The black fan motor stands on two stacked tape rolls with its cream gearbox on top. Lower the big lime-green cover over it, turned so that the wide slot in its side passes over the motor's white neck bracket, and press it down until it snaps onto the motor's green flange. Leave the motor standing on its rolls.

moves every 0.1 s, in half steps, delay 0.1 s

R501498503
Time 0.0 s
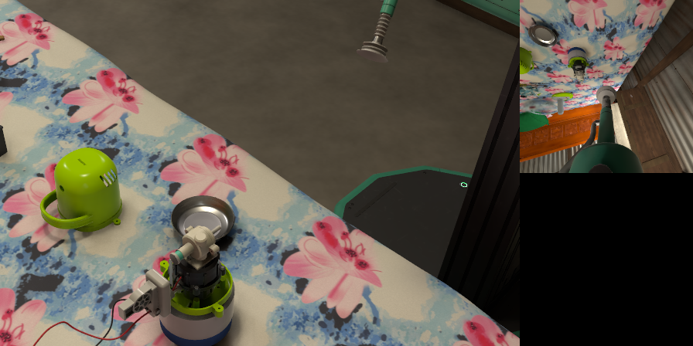C542 R546642468473567431584482449040e596526538

hold
R497500501498502499500
R493502500499506495500
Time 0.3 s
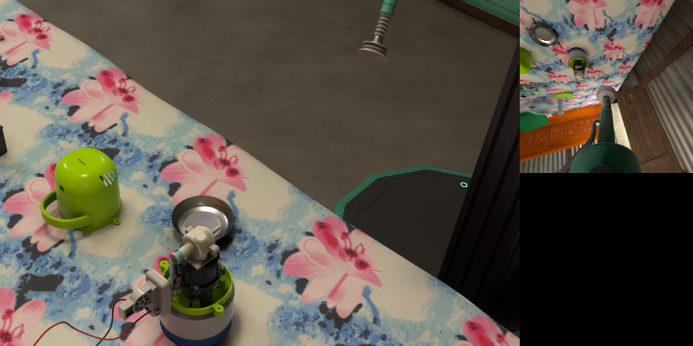C542 R546642468472567431584482449040e596526538

R488504500500508493500
R484506500499512490500
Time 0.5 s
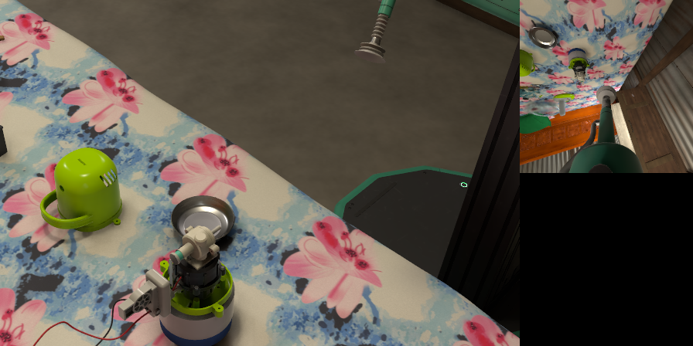C542 R545642467472567432582480447040e595526538

R479508499498516487500
R475510499497518486500
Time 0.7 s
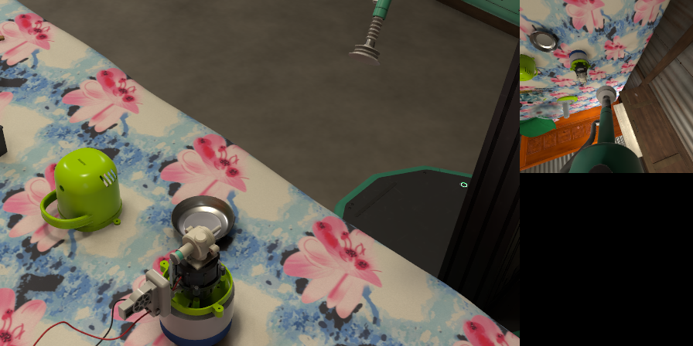C542 R543643467472568433578476443040e594526537

R471512498498522485500
R466514498498526480500
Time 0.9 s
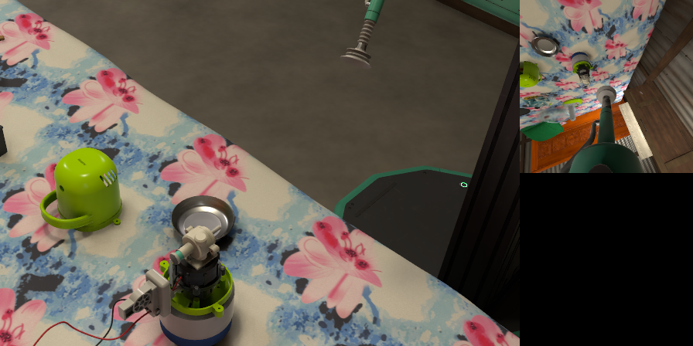C542 R540645467471569434572471437040e592527536

R463516496496530479500e479514485
R459520498495532478500
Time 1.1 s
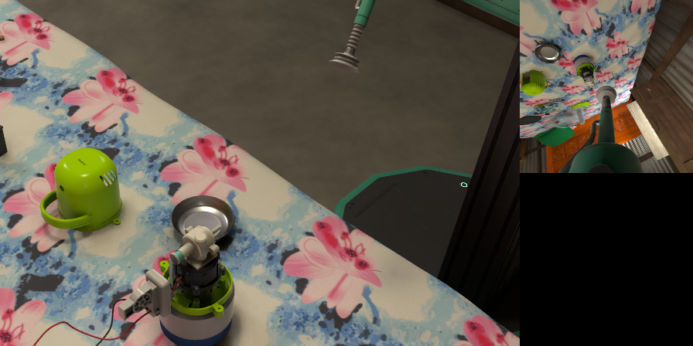C542 R536646466470571437563465430040e589528534

R456520499494536475500
R452520499494538475500
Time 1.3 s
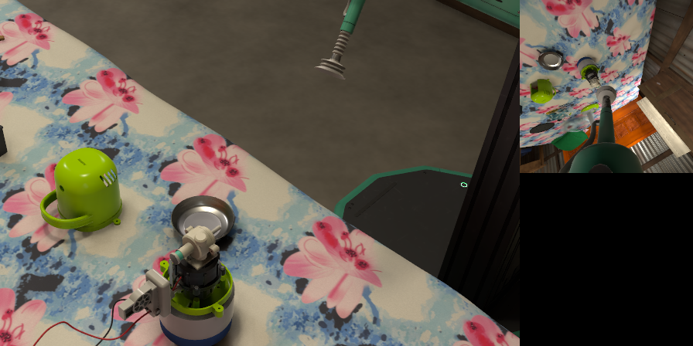C542 R531649466468573439550458424040e587530532

R452524499494542475500
R448528501492546474500
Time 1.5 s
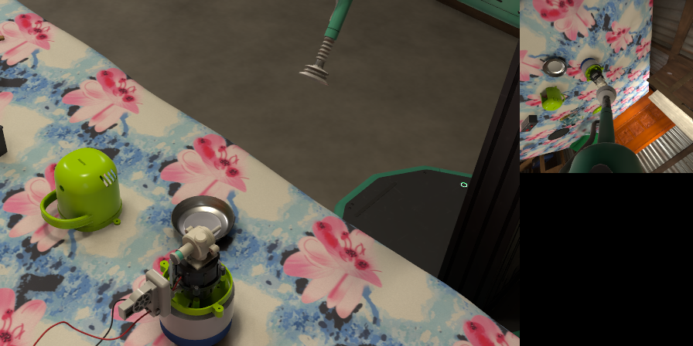C542 R526652465467575443533453419040e583532530

R447530503491548473500
R444528503491550473500
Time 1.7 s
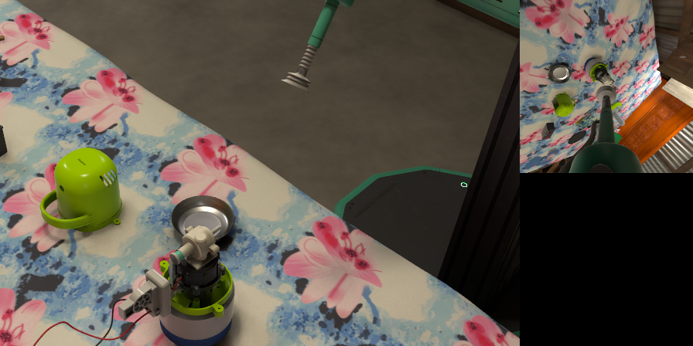C542 R520655465465577447513448416040e579534527

R444530503491552473500
R443534505490554475500
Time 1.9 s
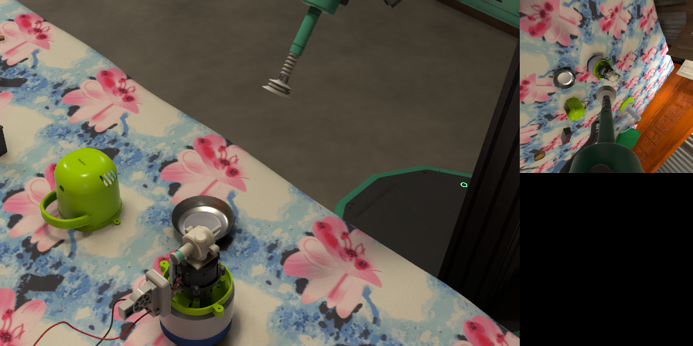C542 R513658465463579451491444417040e575537525

R444534508488558477500
R444534508487560478500
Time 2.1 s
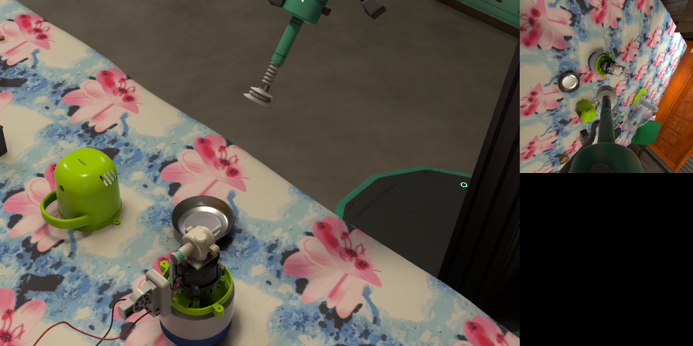C542 R507663466461581456468443424040e571540522

R445534509486560480500
R446536512486560480500
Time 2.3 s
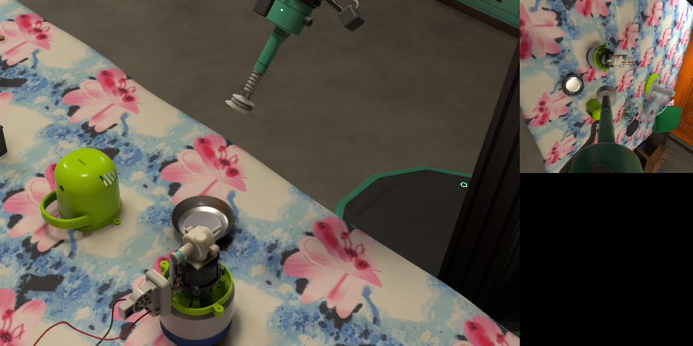C542 R501667466458582461447444436040e568544520

R447536514485560482500
R447534517484560483500
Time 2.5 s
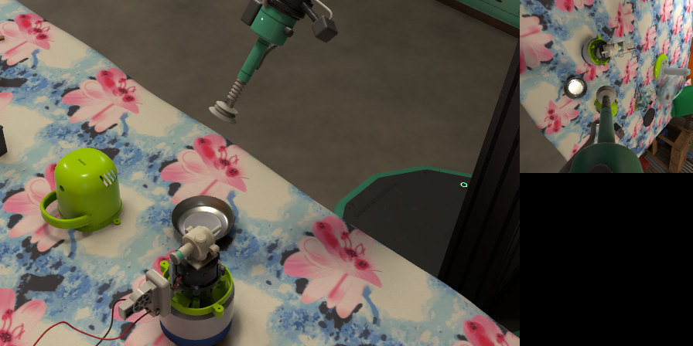C542 R495671467457584467430446454040e565548518

R449534518482562487500
R453534520483562490500
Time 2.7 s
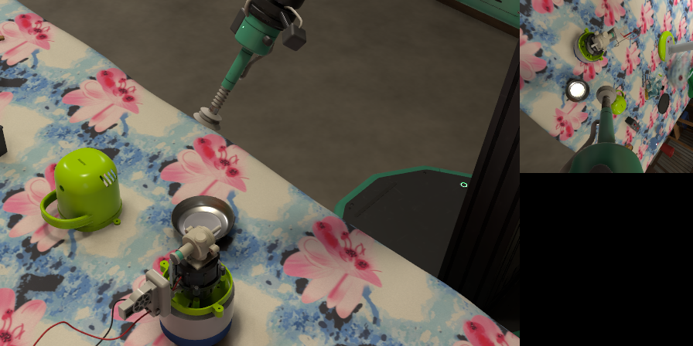C542 R490675469456585471418449474040e562554517

R452536522483566490500
R456536522483562490500
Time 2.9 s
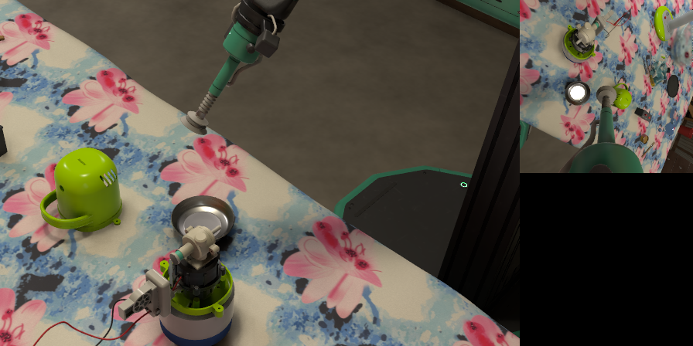C542 R485680471453585477413451497040e563562518

R461534521484556492500
R466532521484554495500
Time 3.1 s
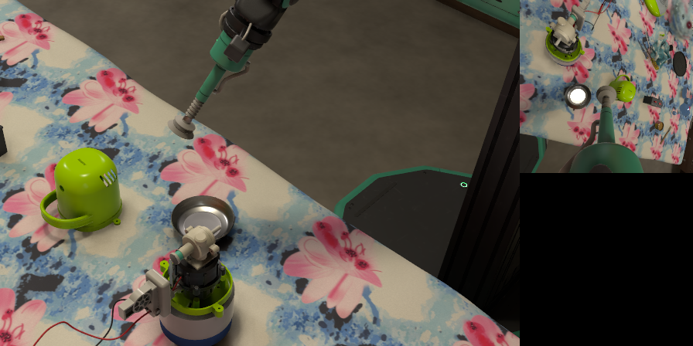C542 R480684473452586483413456520040e562569518

R470528519485552498500
R474528519485548498500
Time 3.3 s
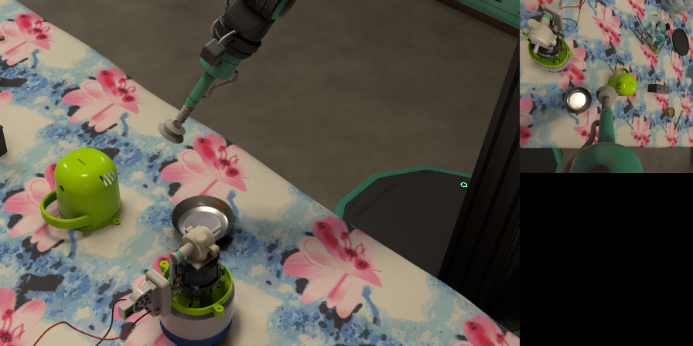C542 R476687475451586488418459540040e561575518

R477526519484546500500
R479524520486542501500
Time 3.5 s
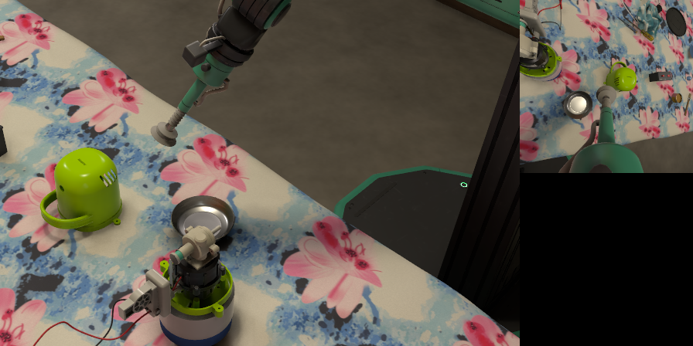C542 R473691477450586492427462557040e560581517

R481520519487538502500
R485518517488534500500
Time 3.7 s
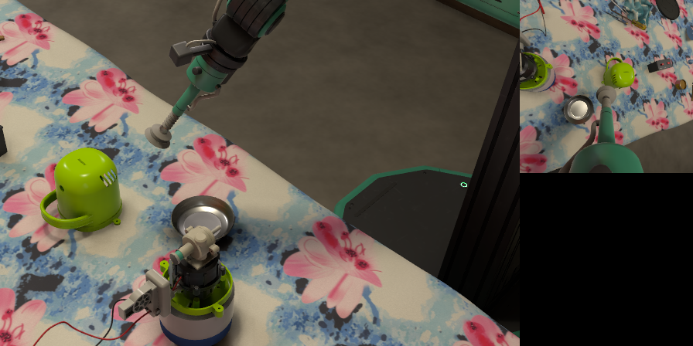C542 R471693479449586496437466569040e560585517

R488516516490532501500
R489514514492528502500
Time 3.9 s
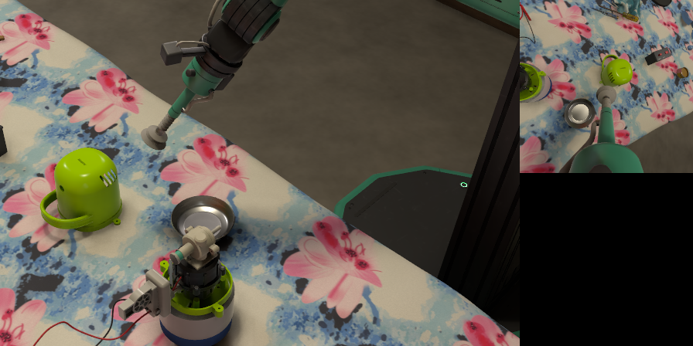C542 R469695481448586499446469578040e559589517

R493512512492522502500
R494508510493518503500
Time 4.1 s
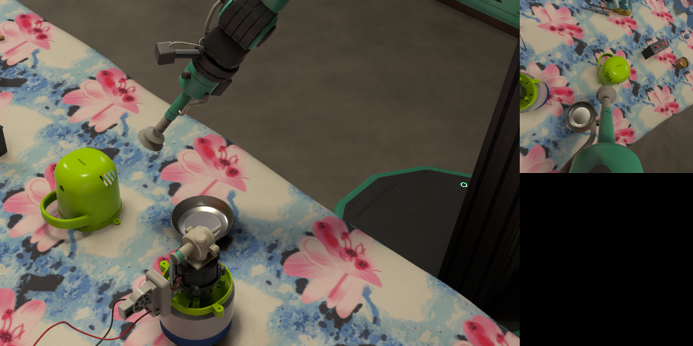C542 R468697482448585501455471584040e558592517

R498506508495514501500
R500504504497508501500
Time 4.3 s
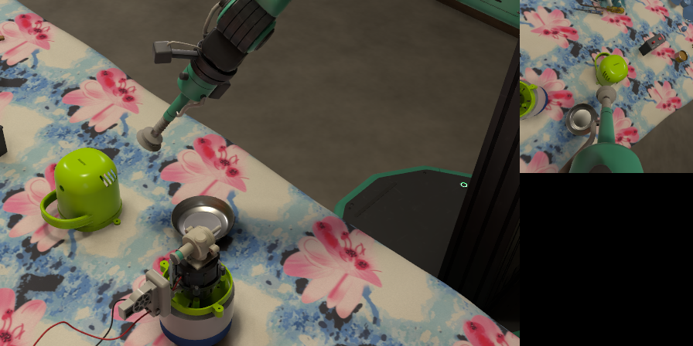C542 R467698483447585503460473588040e558594517

R500502504499504502500
hold
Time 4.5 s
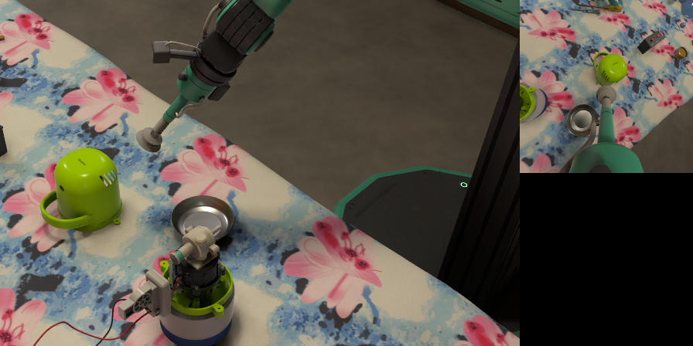C542 R467699483447585504463473589040e558595517

hold
hold
hold
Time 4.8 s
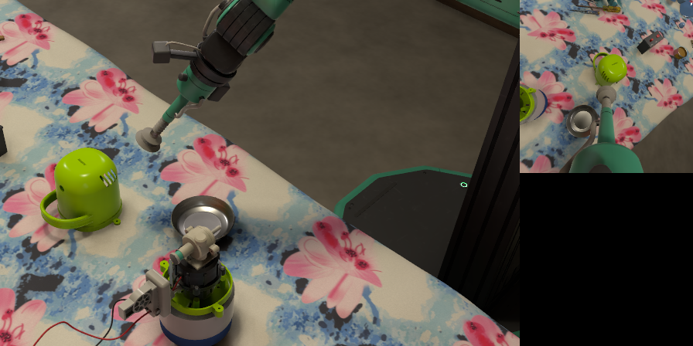C542 R467699483447585503463473589040e558595517

hold
hold
R502496504
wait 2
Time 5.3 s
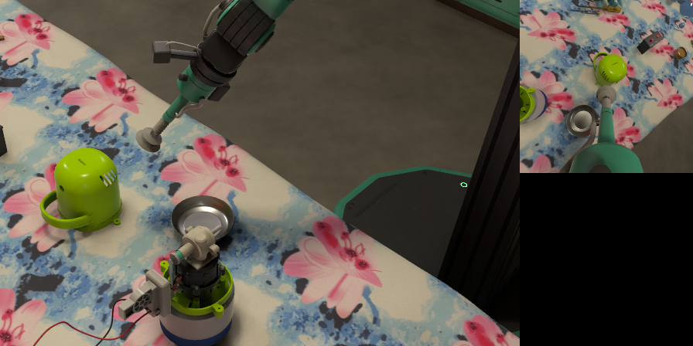C542 R467698484447585503463473589040e559595517

hold
R492508502499500502500
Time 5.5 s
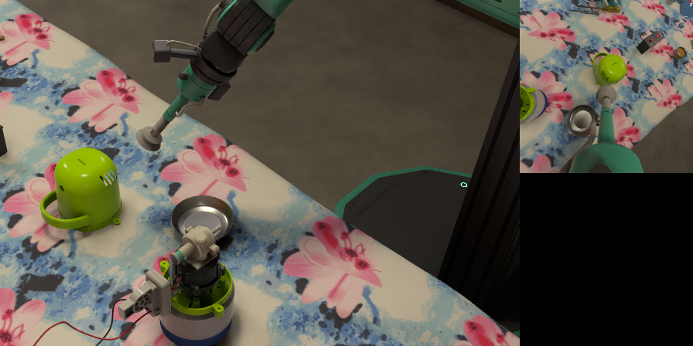C542 R467698484447585503463473589040e559595517

R482518503501500505500
R468530506501500510500
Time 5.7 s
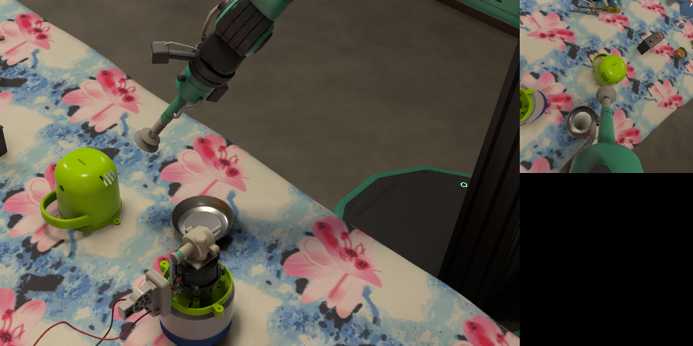C542 R465700484446584503463473589040e558596517

R456538506501502514460
R453544509500502516500
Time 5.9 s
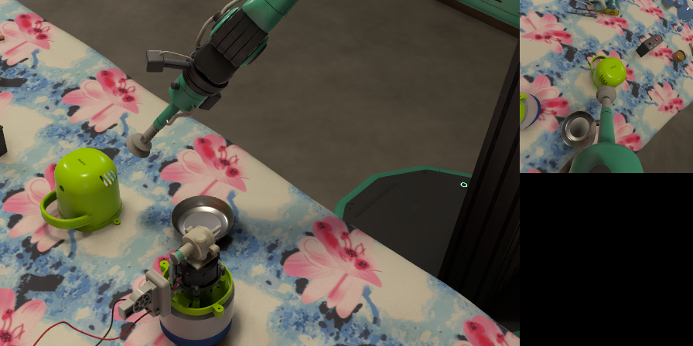C542 R461704484443582504465471589040e557601517

R454544507500500516500
R459538506501500514500
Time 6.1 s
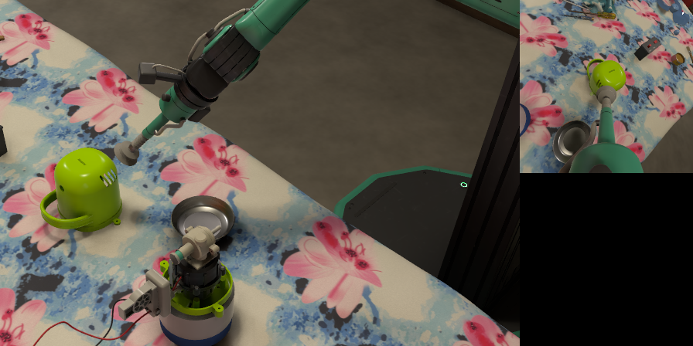C542 R456709485438579505467469589000e556610517

R469530505500500512500
R479518504
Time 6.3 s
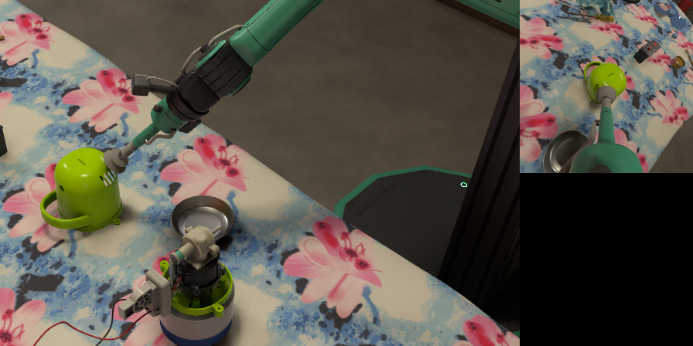C542 R451713485435576505469467589000e555619517

R488512504
R503500502500500500500
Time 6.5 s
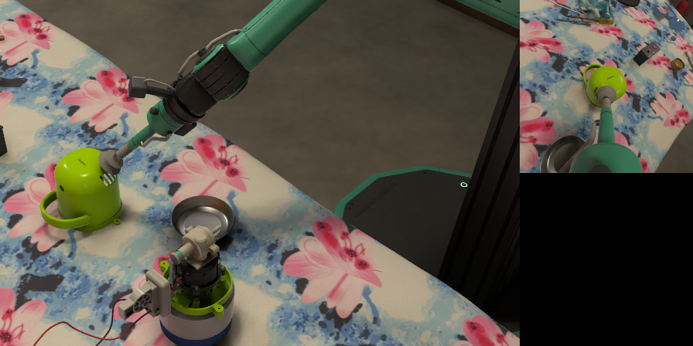C542 R450713485434575505469467589000e555622517

hold
hold
